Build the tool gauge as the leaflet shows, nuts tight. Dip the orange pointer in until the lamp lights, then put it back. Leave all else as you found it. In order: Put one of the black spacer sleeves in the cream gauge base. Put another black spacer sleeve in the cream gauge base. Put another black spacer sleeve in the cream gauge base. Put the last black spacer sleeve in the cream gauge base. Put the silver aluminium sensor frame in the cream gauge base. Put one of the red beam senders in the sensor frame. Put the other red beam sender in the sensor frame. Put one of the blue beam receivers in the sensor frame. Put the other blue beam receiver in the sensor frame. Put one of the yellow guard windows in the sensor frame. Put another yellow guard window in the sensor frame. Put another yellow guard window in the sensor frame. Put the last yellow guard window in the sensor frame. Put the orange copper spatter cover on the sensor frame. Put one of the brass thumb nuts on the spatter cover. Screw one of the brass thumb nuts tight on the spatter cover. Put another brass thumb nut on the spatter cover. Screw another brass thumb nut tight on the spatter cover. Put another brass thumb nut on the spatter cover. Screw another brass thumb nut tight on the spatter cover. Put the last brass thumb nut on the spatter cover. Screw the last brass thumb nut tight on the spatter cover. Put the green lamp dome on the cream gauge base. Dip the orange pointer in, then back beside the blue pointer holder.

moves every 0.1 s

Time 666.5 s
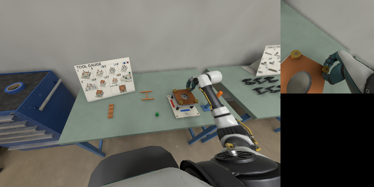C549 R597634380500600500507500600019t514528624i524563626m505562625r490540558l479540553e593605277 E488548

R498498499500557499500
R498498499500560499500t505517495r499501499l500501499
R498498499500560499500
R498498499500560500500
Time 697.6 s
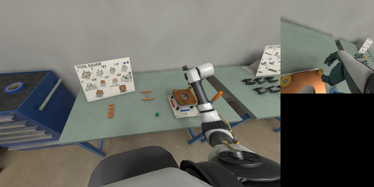C549 R597624381500600500552500586036t514521625i524572626m506572625r490541563l478540558e583608286 E488548

Rr500500502
Rr500500502l501500501
hold
Rl500499501
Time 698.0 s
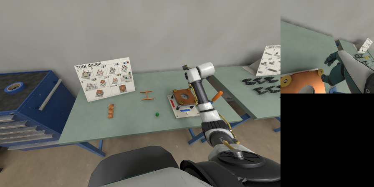C549 R597623381500600500552500586036t514521625i523572626m506572625r490541565l479540559e583608286 E488548

R497494497t501495500i500505500m500505500
R493486494500498500500
R483485488500494501500t500496500
R469495479500489502500
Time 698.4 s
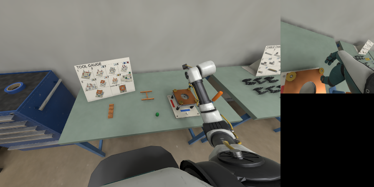C549 R593620378499600500547500588045t515517625i523577626m506577625r490541566l478539560e584608285 E488548

R459505472500486503500
R455510469499485504500
R455510469499485504500
R455510470499485504500
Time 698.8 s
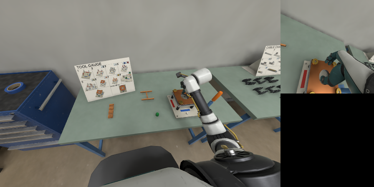C549 R577623368496600499530502595046t515517625i523577626m506577625r490541566l478539560e587612275 E488548

R454510470500484504500
R454510470500484504500
R454511470500484504500
R455510471500485504500
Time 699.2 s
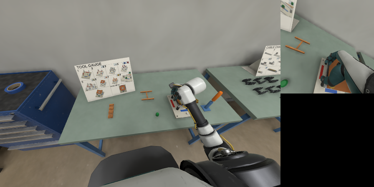C549 R557628354491600498506502600046t515517625i523577626m506577625r490541566l478539560e583619266 E488548

R456510471500485504500
R455510471501485504500
R456511471501485504500
R457512472501486504500
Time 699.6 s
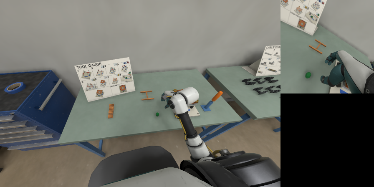C549 R539633343486599497485501599046t515517625i523577626m506577625r490541566l478539560e569628257 E488548

R465517478501488503500
R478524487500493502500
R490525494500497501500
R497520498
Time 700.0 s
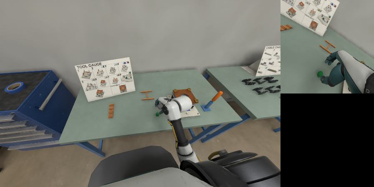C549 R531642338484599496476500597046t515517625i523577626m506577625r490541566l478539560e556633248 E488548

R500511500
R499504500
hold
hold
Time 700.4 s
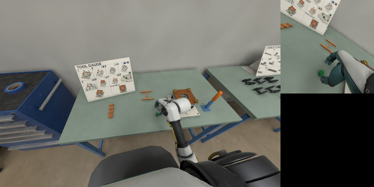C549 R531645338484599496476499597046t515517625i523577626m506577625r490541566l478539560e555633246 E488548

hold
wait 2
R499499501
hold
R499499501
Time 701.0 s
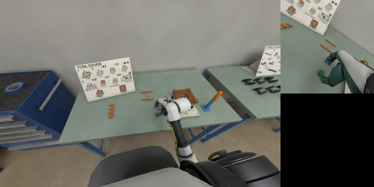C549 R531645338483599496476500597046t515517625i523577626m506577625r490541566l478539560e555633246 E488548

hold
hold
hold
R499509499t500505499i500497499m500498499
R499519499499499500500t501517497i500492499m500492498r500500499l501501498
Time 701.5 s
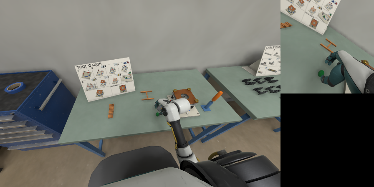C549 R531647338484599496476500597041t515519624i523575625m506576625r490541566l478539560e555633246 E488548

R499524499t500506500i500497500m500497500r500499500l501500500
R500522499t501516497i499492499m500492499r500500498l500500498
R500517499t500494501i500501500m500500501r500500501l500500501
R499511499m500501501
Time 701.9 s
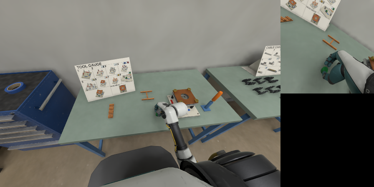C549 R532656338483598495475500597027t516528623i523570625m506570625r490540565l479539559e555633242 E488548

R499505500t499489502
Rt499496501
Rt500499500
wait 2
Rt500505500i500497500m500495500
hold
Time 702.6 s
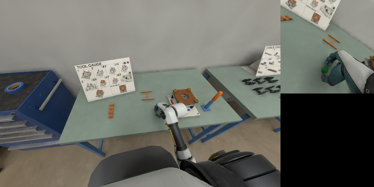C549 R532657338483599495475500597034t515523624i523571625m506571626r490540566l479539560e555633241 E488548

Ri500496500m500495499
Rt500504500i500497500m500495500
Rt500504500i500497500m500495500
Rt500504500i500497500m500495500
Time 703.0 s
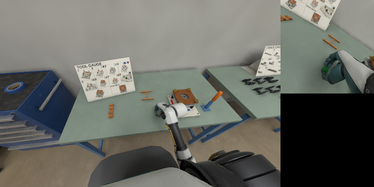C549 R532657338483599495475500597023t515528624i523567625m506564625r490540566l479539560e555633241 E488548

Rt500499500i500497501m500499500
Ri500497501
Ri500495500
Ri500493500
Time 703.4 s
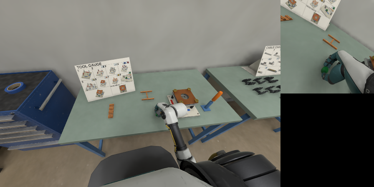C549 R532657338483599495475500597022t515527624i523563626m506564626r490540566l479539560e555633241 E488548

Ri500493500
Rt500507499i500498499m500497499l500500499
Rt501514497i499497498m500494498r500500497l500500497
Rt502519495i499494497m500493497l501500497
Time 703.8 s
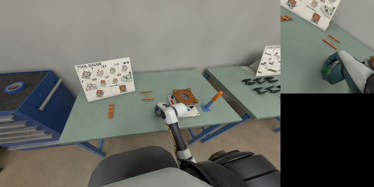C549 R532657338483599495475500597020t515527625i524561626m506562625r490540566l479539559e555633241 E488548

R499492500t502513497i499494498m500495498r500500497
R499479500t501511497r500500497l501501498
R499463500l500500498
R499451500r500500497l500500498
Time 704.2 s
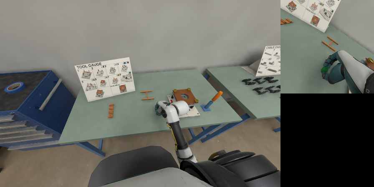C549 R532649338483599496475500597018t515529624i524561626m507562625r491540561l479540555e556633244 E488548

R500444500500501500500t501512497i498493498m499494498r500500497l500500498
R502443500500503500500t502514496i498492497l500501498
R508452500499507499500t502516495m499493497r499501497l500501498
R516470500499513499500i499491497m500493497l500501498
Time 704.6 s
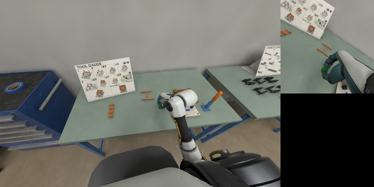C549 R533628338484599497480500598018t515529624i523561626m506562625r490541558l479540553e560631256 E488548

R523485500499518499500t501514496i499492497m500494497
R525494500500519498500t501511497i499493498m500495498r500501499l500501499
R525498500500519498500
R524499500500519498500r500502499
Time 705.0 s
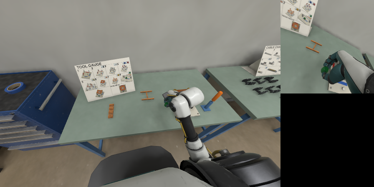C549 R544625338485599500506501600018t515529624i524562626m506562625r490542556l478542551e568629256 E488548

R525499500500520498500
R525499500500520499500
R524499500500519499500
R524499500500519499500
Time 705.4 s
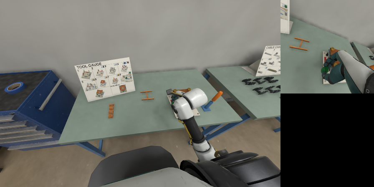C549 R554625338487599504533500594018t515529624i524562626m506562625r490543556l478542551e576626253 E488548

R524499500500520499500
R525499500500520499500
R525499501501519499500
R524499501501519500500
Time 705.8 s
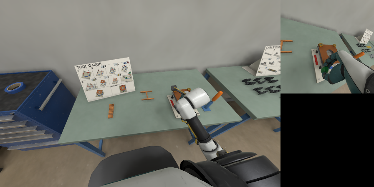C549 R565625338489599508558500582018t515529624i524562626m506562625r490543556l478542551e584621253 E488548

R524499500501519500500
R524499500500520500500
R524498500501519500500
R524499501501520501500
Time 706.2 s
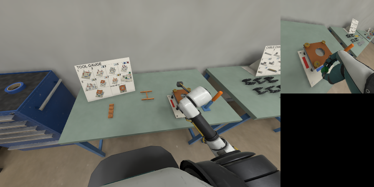C549 R576625338491599512578499563018t515529624i524562626m506562625r490543556l478542551e593615253 E488548

R525502500501520501500
R524507500501519501500
R520519500501516501500
R512536501501510501500
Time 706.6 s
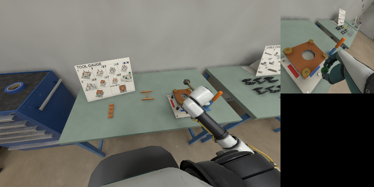C549 R586629338493598516592500540018t515529624i524562626m506562625r490543556l478542551e601607252 E488548

R504545501500505500500
R499543500t500512497
R498532500t501514496i499492497m500494498
R498521500t500512497m500495498
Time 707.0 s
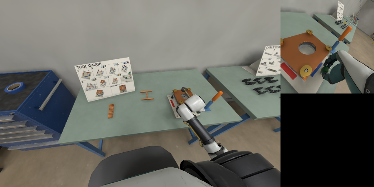C549 R587644338493599516593501536018t515529624i524562626m506562625r490543556l478542551e589619246 E488548

R499512500t501511497i499493498
hold
hold
hold
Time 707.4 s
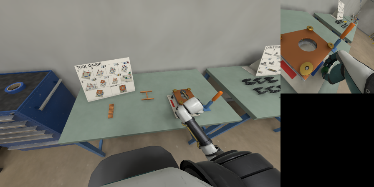C549 R587649338494599516593500536018t515529624i524561625m506562625r490543556l478542551e586620245 E488548

hold
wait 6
R500502500499500499500
R500505500498500498500
R500506500
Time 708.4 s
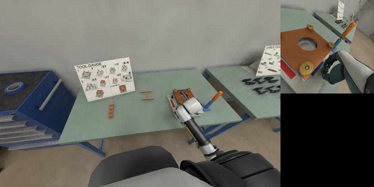C549 R588650338495599514593499536018t515529624i524561625m506562625r490543556l478542551e585621245 E488548

R499506500499500499500
R499506500
R499506500
hold
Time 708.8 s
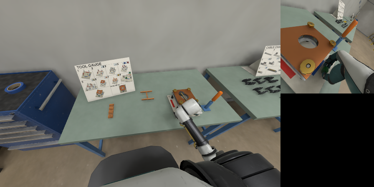C549 R588653338496599514593499536018t515528624i524561625m506562625r490543556l478542551e583623245 E488548

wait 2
R499500500t502518494i498490496m500493497
Rt503525491i497487495m500490495
R499501500m499489495
R499503500t503525491i498486495
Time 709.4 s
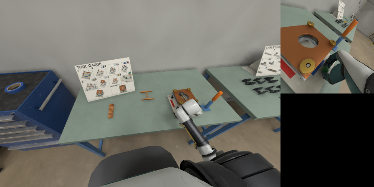C549 R588653338496599514593499536017t515529624i523561625m506561624r490543556l478542551e583623245 E488548

R499506500t503527490m499488495
R499508500t504530489i497483494m500487495
R499511500t504533486i496482493m500485494
R499513501t504535485i497481492
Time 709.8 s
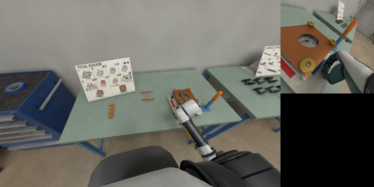C549 R589654339496599515593498536017t515529624i523561625m506561624r490543556l478542551e583623245 E488548

R499512501499500500500i498482493m499484493
R499511501
R499506501
R499501500
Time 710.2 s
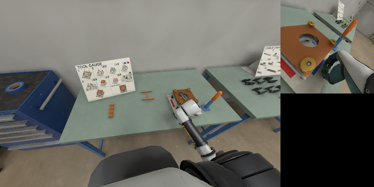C549 R589654339496599515593498536016t515530624i524560625m504561624r490543556l478542551e583623246 E488548

R500497500
R499494500
R499494500
hold
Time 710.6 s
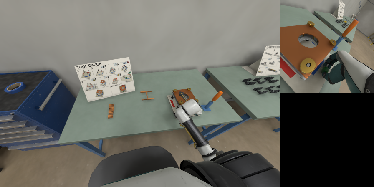C549 R588653338496599514593499536016t515529624i524560625m504560625r490543556l478542551e583623244 E488548

hold
R499497501t502519494i498491497m501492497
R499499501t500499500i500499500m500499500
Rt500498500i500502500m500502500
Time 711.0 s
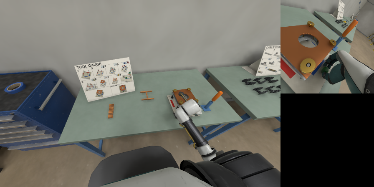C549 R588653338496599514593499536017t515529624i524561626m505561625r490543556l478542551e582623244 E488548

Rt500497500i500504500m499504500
R499498500t500492500i500511500m500511500r500499502l500499501
R499496500t500492500i500510500m501511500r500497503l500499503
R499487500t500496500m502506500r500498506l500499503
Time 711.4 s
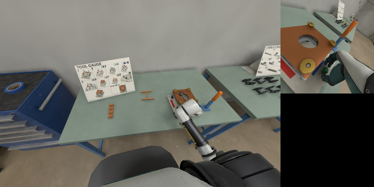C549 R588653338496599514593499536035t515521624i524571626m505571625r490541558l478541552e583623245 E488548

R499477500r500499504l501499505
R498471500t500501500l500500503
R498472500t500501500r500500502l500500503
R499479500r500500502
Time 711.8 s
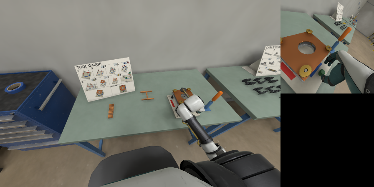C549 R588644338496599514593499536037t515520624i524573626m506572625r490540562l478540556e588619248 E488548

R499487500r500500502
R499493500r500500502l501500501
Rr500500502
Rr500500502
